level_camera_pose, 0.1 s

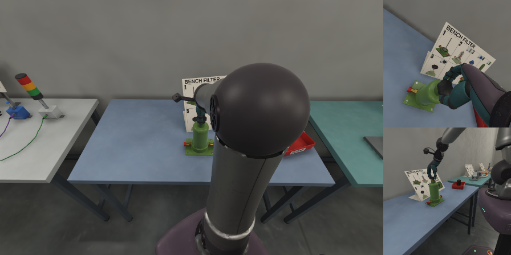R 43 524 546, -1 100 0, 12 0 99, 41, tips 15 18 124, 25 74 126, 5 75 125, -10 42 56, -22 42 51. Base. Camera 742, 0 73 68, 100 0 0
R511631387499600500512500599041t500500500i500500500m500500500r500500500l500500500 B500500500

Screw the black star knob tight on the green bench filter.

R511631387500600499544501590026t504537488i497479495m500481494l501500501
